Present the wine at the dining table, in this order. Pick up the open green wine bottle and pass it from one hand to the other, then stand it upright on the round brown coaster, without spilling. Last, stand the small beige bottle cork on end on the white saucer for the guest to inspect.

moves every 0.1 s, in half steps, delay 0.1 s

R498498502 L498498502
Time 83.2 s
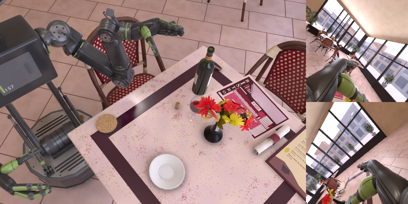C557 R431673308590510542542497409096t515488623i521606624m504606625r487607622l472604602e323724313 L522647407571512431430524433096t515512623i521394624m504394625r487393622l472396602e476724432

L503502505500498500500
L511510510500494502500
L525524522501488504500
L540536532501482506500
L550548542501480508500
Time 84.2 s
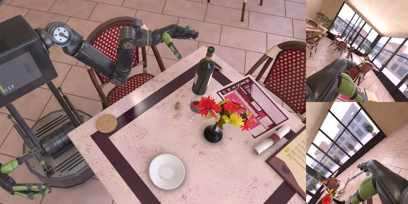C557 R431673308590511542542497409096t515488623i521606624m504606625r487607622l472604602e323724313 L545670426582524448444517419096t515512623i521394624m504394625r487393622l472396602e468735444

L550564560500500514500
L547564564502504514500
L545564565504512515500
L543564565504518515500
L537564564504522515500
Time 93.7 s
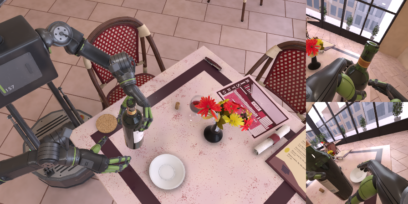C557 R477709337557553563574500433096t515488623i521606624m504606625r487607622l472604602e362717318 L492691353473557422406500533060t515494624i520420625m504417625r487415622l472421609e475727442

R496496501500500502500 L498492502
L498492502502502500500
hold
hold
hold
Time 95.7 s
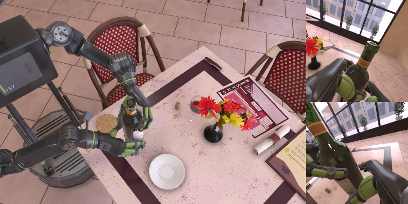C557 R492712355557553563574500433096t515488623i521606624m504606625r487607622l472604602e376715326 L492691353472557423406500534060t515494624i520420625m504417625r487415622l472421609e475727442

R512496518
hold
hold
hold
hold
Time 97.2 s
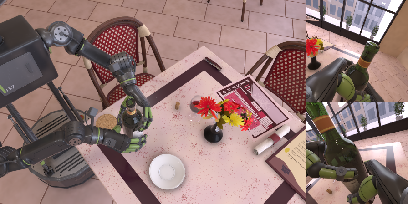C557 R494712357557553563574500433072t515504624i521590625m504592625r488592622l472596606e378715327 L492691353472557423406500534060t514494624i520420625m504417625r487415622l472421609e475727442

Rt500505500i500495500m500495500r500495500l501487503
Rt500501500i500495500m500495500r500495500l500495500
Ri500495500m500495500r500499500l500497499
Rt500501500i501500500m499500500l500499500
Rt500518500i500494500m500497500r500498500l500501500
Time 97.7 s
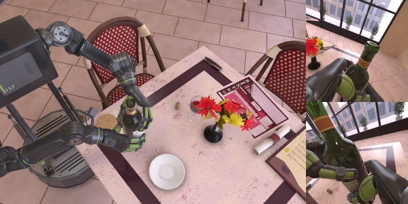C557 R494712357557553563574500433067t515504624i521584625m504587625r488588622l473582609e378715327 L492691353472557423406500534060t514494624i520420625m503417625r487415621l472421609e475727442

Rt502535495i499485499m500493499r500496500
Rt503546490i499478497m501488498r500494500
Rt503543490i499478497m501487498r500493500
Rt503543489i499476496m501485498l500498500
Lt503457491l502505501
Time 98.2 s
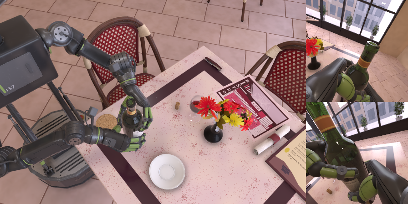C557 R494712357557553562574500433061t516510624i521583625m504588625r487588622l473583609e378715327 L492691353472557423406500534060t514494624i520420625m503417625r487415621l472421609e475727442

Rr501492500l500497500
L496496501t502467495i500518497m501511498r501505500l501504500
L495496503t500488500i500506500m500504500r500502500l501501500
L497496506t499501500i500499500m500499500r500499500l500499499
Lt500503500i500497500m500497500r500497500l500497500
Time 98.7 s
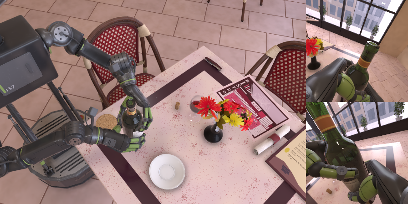C557 R494712357557554562574500433061t516509624i521583625m504587625r488588622l472582609e378715327 L492692353472557423406500534063t514495624i520419626m503415626r487414622l472420609e475727442

L497494506t500504500i500496500m500495500r500495500l500495500
L497498506t501514499i500481499m500484499r500486500l501481496
L497500506t501519497i501476497m500476498r501484500l501480494
L497500504t501513498i501483498m501484499
L497500504t500504500i501495500m501494500r501493500l500494497
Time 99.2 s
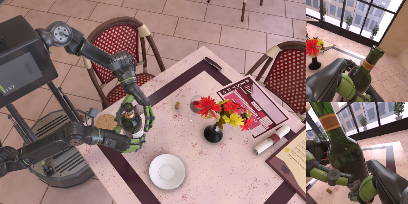C557 R494713357557553563574500433061t515509624i520583625m504588625r487588622l472582609e378715327 L492691354472557423406500534096t515514622i521394623m504392625r487397622l472399604e475727443

L497498504i500500501r500496500l500497498
L497498506t500498501
L500496514m500501500
L504496525
L510494542
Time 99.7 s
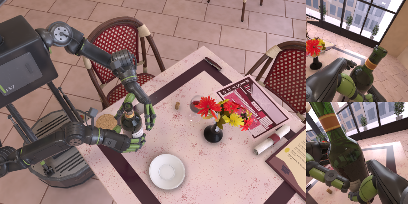C557 R494712357557553563574500433061t515509624i520583625m504588625r487588622l472582609e378715327 L493691357472557423406500534096t515512623i521394624m504393625r487393622l472396602e476727446

L518492559
L524492572500496498500
R492492501 L531496577502492498500
R481500507500498500500 L537520562506484499500
R467510519500496500500 L540544542510476497500
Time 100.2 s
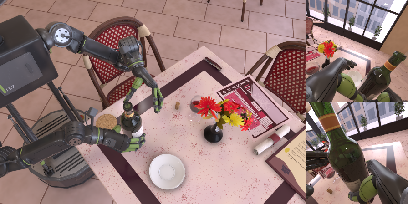C557 R493713358557553563574500433061t515509624i520583625m504588625r487588622l472582609e377716327 L502692375478559422404500527096t515512623i521394624m504394625r487393622l472396602e474728460

R448518535498492500500 L537552522512474498500
R435524545498490500500 L531550513512476498500
R429526554500488500500 L525544510510480497500
R429524560500488500500 L523540511508482497500
R432522563500488502500e467534507 L522536515508484499500
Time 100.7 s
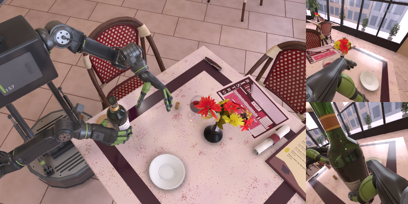C557 R476721371551553568580500440061t515509624i520583625m504588625r487588622l472582609e366726326 L512707379495567426400500507096t515512623i521394624m504394625r487393622l472396602e470732464

R434520563500488502500e470534512 L520532517508486499500
R440518562500488500500 L518526517508488499500
R443520560500488500500 L516522516508488499500
R454518550500490500500 L512516516506492501500
R464516539 L506510513504496501500
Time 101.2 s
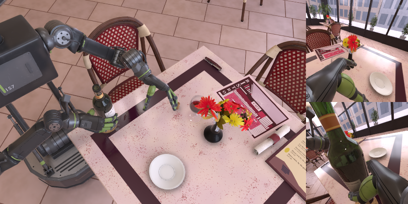C557 R461728388544553573585500448061t514509624i520583625m504588625r487588622l472582609e358734330 L518715384503572431400500496096t515512623i521394624m504394625r487393622l472396602e468733467

R476514525498496500500 L503504508502496498500
R486510514 L501500504
R493504503500498500500
L498498502502500500500
hold
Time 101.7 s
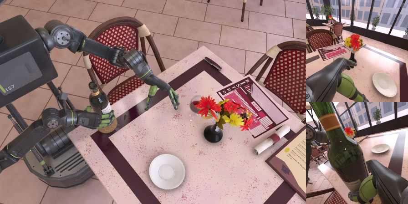C557 R458732391543553574586500450061t514509624i520583625m504588625r487588622l472582609e356737332 L519716386505573432400501494096t515512623i521394624m504394625r487393622l472396602e467733468

L496496499500500500500
R496492499
hold
R496496499496500501500
R496506499490500503500
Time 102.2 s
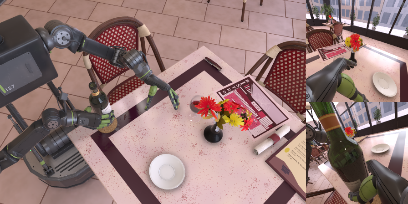C557 R458732391542554573587500450061t514509624i520583625m504588625r487588622l472582609e356737331 L519716385504573432400500494096t515512623i521394624m504394625r487393622l472396602e467733468

R496512501488500502500
R494516501492500503500
R494514501496500501500
R496514499
R496508499498500500500t505543489m500485497r500493499l501497500
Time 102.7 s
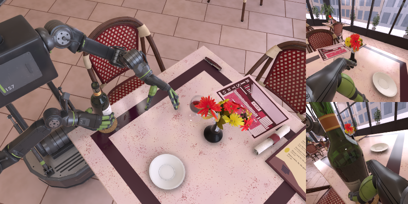C557 R458738392541559570587499450061t515509624i520583625m504588625r487588622l472582609e355738332 L519716385504573432400500494096t515512623i521394624m504394625r487393622l472396602e467733468

R496504497
R496506497
Rr501492500l501499500
hold
hold
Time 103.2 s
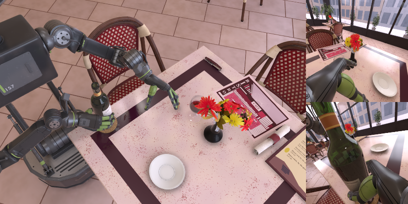C557 R458739391542559569587497450061t517510624i521583625m504587625r487588622l473582609e355738332 L519716386504573432400500494096t515512623i521394624m504394625r487393622l472396602e467733468

Lm500501500
Li498500500m500515500r500509501l500501501
R498504500 Li496500500m500547485r500539496l501517507
Li495500500m501555465r502563470l505550500
Rt501543489r500493499 Lm502541453r503553450l507563473
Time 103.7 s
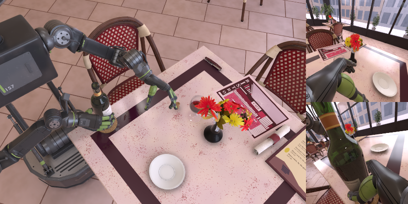C557 R458739391542559569587497450061t517509624i521583625m504587625r487588622l473582609e355738332 L519716385504573432400500494081t515512623i517394624m504439610r488435616l474418609e467733468

Lm502517465r502525455l505544452
Lm501505483r501505476l502515462
Ll500499483
Lr500500498l500499496
R496504497t500523497i500488499m500492499r500496500 Lt500488501i499512501m500500499r500499496l501500497
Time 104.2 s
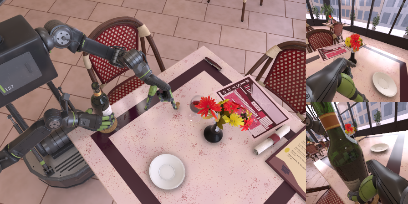C557 R458739391542559569587497450061t517510624i521583625m504587625r487588621l473582609e355738332 L519716385504573432400500494071t515512623i516396624m506456575r490461570l478461562e467733468

Rt501500500i500499500m500499500r500500501l501500500
R495504495t500498500i500502500m500502500r500502500l500502500 Lt500486501i500512500
Rt500497500i500504500m500504500r500504500l500502500 Lt500488500i500510500
R495504495t499490500i499510500m500510500r500510499l500512498 Lt500487500i500511500
R495502495t498480498i499519499m500518500r500514500l500518495 Lt500494500i500505500r500500499l500499499
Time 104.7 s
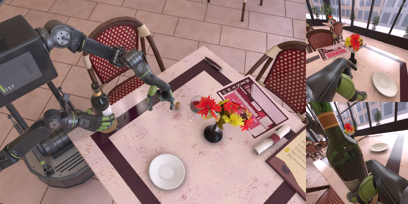C557 R458739391541559569587498450072t517504624i521589625m504593625r487593622l473586609e355738332 L519716386504573432400500494041t515492624i515416626m506456574r490460566l479461560e467733468

Rt498481498i500516499m500514500l500516495 Lt501481498i502518498m500500497r500500497l500500498
R496498497t499490499i500507500r500507500 Lt500496500i500504500m500501500r500500499l500500499
R496498497i500503500r500504500l499505497 Lt501482497i502518497m500500498r500500499l500500499
R496498497t500502501 Lt499506501i499492501m500500502r500500502l500500501
R493498493l499502499
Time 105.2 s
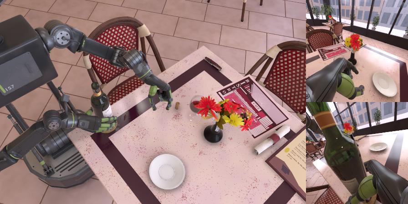C557 R457740390541559569586498450096t515487623i521605624m504606625r487606622l473602603e354738331 L519716385504573432400500494017t516476623i516431624m506457573r490460565l479461558e467733468

R488496484 L498498502r500500501
R482494471 L500502502500498500500
R476494458 L501508504
R468492445 L504518511500496500500
R459486431 L510528518500492500500
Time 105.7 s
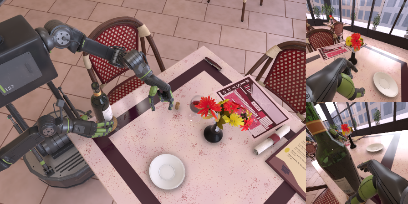C557 R452738381541559569586498450096t515488623i521605625m504606625r487607622l472604602e346734324 L520718387506573432400500492033t515486625i515420626m506457574r490460566l479461559e466734469

R458484425 L516540529500488500500
R460488425502502500500 L522552544498488500500
R465492436504506501500 L528554559498490500500
R473496450504506499500 L531550567500492500500
R476498454504506499500 L532544569
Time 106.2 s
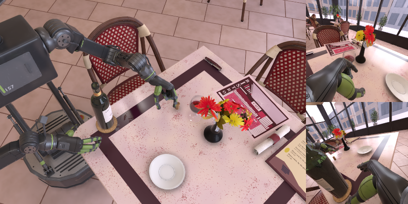C557 R442736363544558569585499447096t515488623i521605625m504607625r487607622l472604602e331727315 L527732400512573432401500483033t515486625i515420626m506457574r490460566l479461559e456739478

R475498448504508501500 L534538574
R471498447504508501500 L532530573500502498500e475490545
R473496450504506499500 L527520567500504498500e482486542
R476494456504506499500 L524512556500504500500e489486531
R479496463 L522508546500504500500e495488521
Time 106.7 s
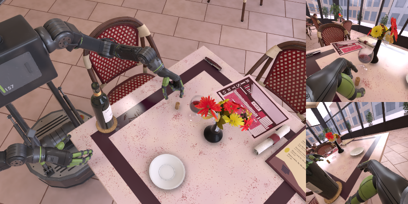C557 R436735349549555568581501441096t515488623i521605625m504607625r487607622l472604602e319721312 L536740419510572432401500485033t515486625i515420626m506457574r490460566l479461559e450737488

R484498473500502500500 L517504533500504500500e500490516
R490498482500502500500 L513502522e501492510
R495498491 L508500513500502500500
R497498495
hold
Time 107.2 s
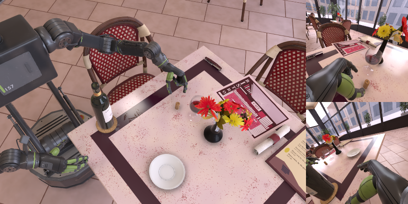C557 R433735345550555567580501440096t515488623i521605625m504607625r487607622l472604602e316719311 L540741424508572431401500487033t515486625i515420626m506457574r490460566l479461559e450735491

hold
hold
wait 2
R500500500 L499500496
hold
hold
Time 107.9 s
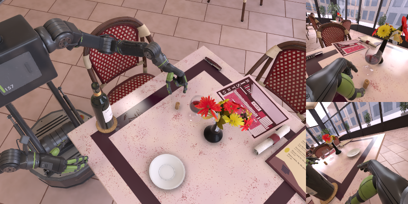C557 R434735345550555567580501440096t515488623i521605625m504607625r487607622l472604602e316719311 L540742424508572431401500487033t515486625i515420626m506457574r490460566l479461559e450735491

R498500498
hold
Lt500496500i500504500
L499506496t501490499i501508499m500500499r500500499l500500499
L500516488t500497500i500504500m500500499r500499500l501500500
L501526480m499500500r500500501
L501530476t500503500m500500501r500500501l500500501
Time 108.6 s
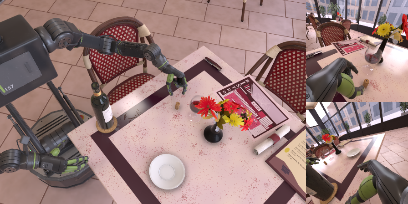C557 R434735345550555567580501440096t515488623i521605625m504607625r487607622l472604602e316719311 L540744422508572431401500487025t515480624i515425626m506457574r490460566l479461559e450736489

L502530472
L502524472
L501518476
L501514480
L500508484
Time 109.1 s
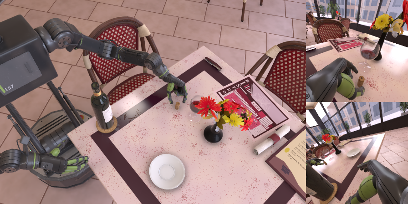C557 R434735345550555567580501440096t515488623i521605625m504607625r487607622l472604602e316719311 L541752415508572431401500487027t515483624i515424626m506457575r490460566l478461560e450739484

L500506488
hold
hold
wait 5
Lt500495500i500506499
L500496502
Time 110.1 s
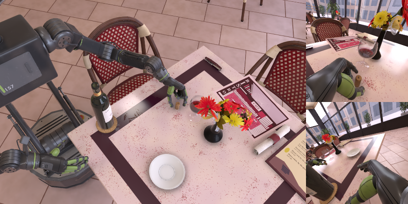C557 R434735345550555567580501440096t515488623i521605625m504607625r487607622l472604602e316719311 L541753413509572432401500487027t515483624i515424626m506457575r490460566l478461560e450740483

Lt500495500i500506500
L498498500t500496500i500504500
Lt500496500i500504500
Lt500496500i500505500
Lt500496500i500505500
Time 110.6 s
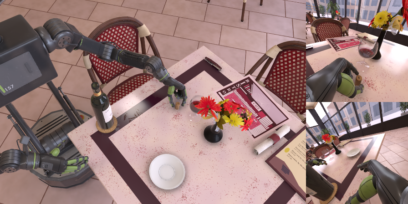C557 R434735345550555567580501440096t515488623i521605625m504607625r487607622l472604602e316719311 L541753413509572432401500487016t515475624i515432625m506457575r490460566l478461560e450740483

Lt500496500i500505500
Lt500496500i500505500
Lt499495500i500505500
Lt500496500i501505500
Lt500498499i500503499
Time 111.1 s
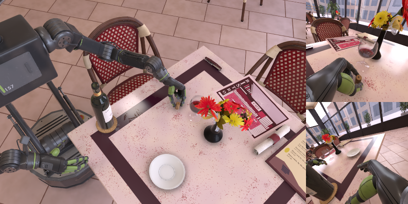C557 R434735345550555567580501440096t515488623i521605625m504607625r487607622l472604602e316719311 L541753413509572431401500487008t515470625i515439626m506457575r490460566l478461560e450740483

Lt501494498i501507498m500500498r500500498l501500498
Lt501489496i501510496m500500497r500500497l501500497
L496490499t501488497i502510497m500500497r500500497
L490478497t501488497i502511496m500500497r500500497l501500497
L482462485500502498500m500500497r500500497
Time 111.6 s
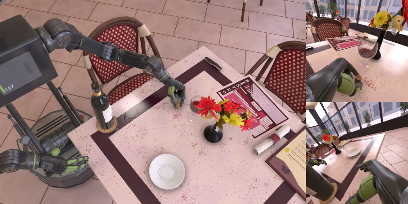C557 R434735345550555567580501440096t515488623i521605625m504607625r487607622l472604602e316719311 L541752413508572431401500487006t515469624i516440625m506456572r490460564l479461557e450739483

L472448468500504498500m500500497r500500497l501500498
L468446445502506500500m500500497r500500497l500500498
L467456420502510500500
L474472403500512500500m500500497r500499497l500500498
L481486396500512500500
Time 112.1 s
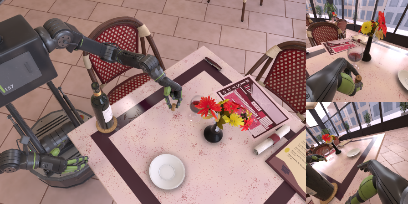C557 R434735345550555567580501440096t515488623i521605625m504607625r487607622l472604602e316719311 L533741399505573432400501493006t515469624i516440625m507456568r490460559l479461554e456739476

L485496397500512500500m500500497l500499498
L487502395500512500500m500500497r499499498
L489504393498510500500
L493506394498510500500
L495506396500508500500t502488497m500499499r500498499l500499499
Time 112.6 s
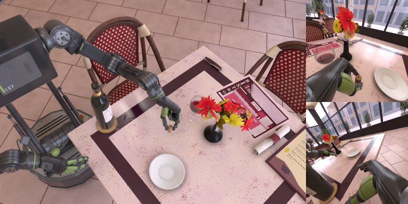C557 R434735345550555567580501440096t515488623i521605625m504607625r487607622l472604602e316719311 L530741369497573431400500504006t515469624i516440625m507456563r490459557l479460552e463740455

L495506398500508500500
L494506402500506498500
L495504412500504498500
L495504424498504500500
L497506441
